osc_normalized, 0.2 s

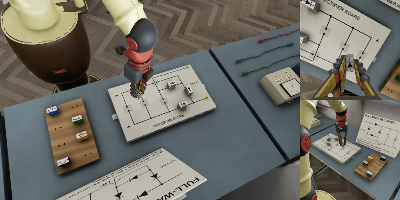R 548 302 125, -1 -2 -100, 53 -85 1, 19. Camera 883 170 743, -40 24 -88, 35 93 9

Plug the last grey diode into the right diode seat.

[0.073, 0.292, -0.005, -0.001, -0.002, -0.324, 1.00]
